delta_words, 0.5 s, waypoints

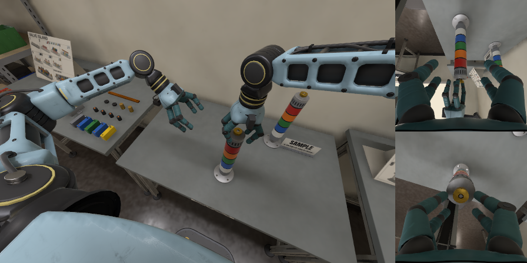R 129 370 284, 0 100 0, 100 0 -7, 44, tips 19 -30 131, 19 30 131, -19 29 131, -19 -30 131. L -20 374 365, 65 72 -26, 37 0 93, 80, tips 19 48 131, 19 -48 131, -19 -48 131, -19 48 131. Base. Camera 710, 0 78 63, 100 0 0

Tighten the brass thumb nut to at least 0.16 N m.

R right 17 away 10 ccw 61 open 1t500500500i500500500m500500500r500500500 L right 0 tipaway 0 open 1i500500500m500500500r500500500 B500500500
